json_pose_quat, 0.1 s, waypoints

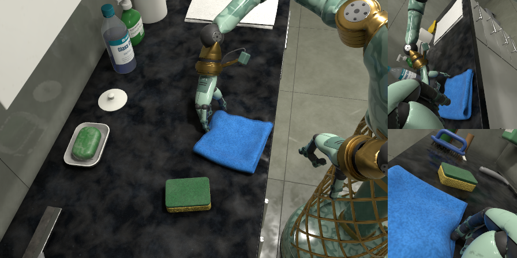R 352 -301 12, -11 29 -95, 92 40 1, 43, tips 14 0 104, 13 75 105, 5 37 62. L 326 -8 153, 17 -3 -99, 18 98 0, 60, tips 12 11 103, 13 -87 104, 6 -37 63. Camera 641 166 724, -26 -53 -81, -85 53 -7
{"right": {"position": [0.352, -0.301, 0.012], "rotation": [0.126, -0.540, -0.827, -0.090], "gripper": 0.043, "thumb": [0.014, 0.000, 0.104], "index": [0.013, 0.075, 0.105], "middle": [0.005, 0.037, 0.062]}, "left": {"position": [0.326, -0.008, 0.153], "rotation": [0.086, 0.089, 0.992, -0.009], "gripper": 0.060, "thumb": [0.012, 0.011, 0.103], "index": [0.013, -0.087, 0.104], "middle": [0.006, -0.037, 0.063]}}

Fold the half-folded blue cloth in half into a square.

{"right": {"position": [0.356, -0.299, 0.009], "rotation": [0.124, -0.536, -0.830, -0.092], "gripper": 0.032, "thumb": [0.013, 0.010, 0.105], "index": [0.013, 0.068, 0.106], "middle": [0.005, 0.037, 0.061]}, "left": {"position": [0.327, -0.008, 0.153], "rotation": [0.089, 0.087, 0.992, -0.007], "gripper": 0.059, "index": [0.012, -0.088, 0.103]}}
